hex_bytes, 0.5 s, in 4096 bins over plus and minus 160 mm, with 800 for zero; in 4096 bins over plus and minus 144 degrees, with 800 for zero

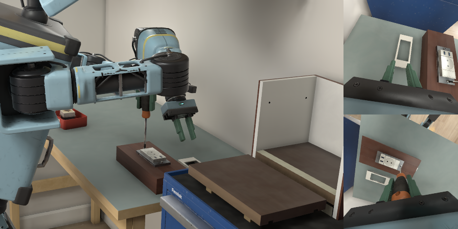R -53 522 1694, 1 100 1, -90 0 43, 33. L 85 642 1762, 31 77 -56, -87 0 -49, 30. Base. Camera 728, 2 31 95, 100 -5 0

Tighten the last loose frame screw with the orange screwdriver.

7EE81B80580A803B26FFF800800800800800800BAA800800800
